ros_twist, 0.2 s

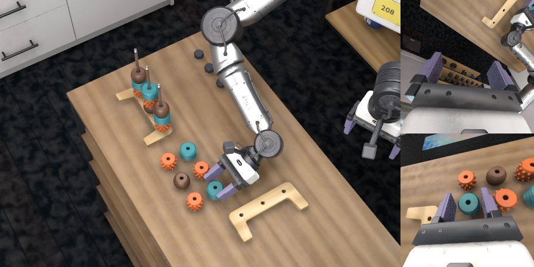R 639 -207 41, 83 -36 -42, -40 -92 0, 53. L 508 89 385, 0 0 -100, 0 -100 0, 94. Camera 1292 206 1516, -44 -31 -85, -58 81 0

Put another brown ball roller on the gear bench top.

right_twist: {linear: {x: -0.071, y: -0.023, z: 0.167}, angular: {x: 0.00, y: 0.00, z: 0.00}}
right_gripper: {position: 0.053}
left_twist: {linear: {x: 0.000, y: 0.000, z: 0.000}, angular: {x: 0.00, y: 0.00, z: 0.00}}
left_gripper: {position: 0.094}
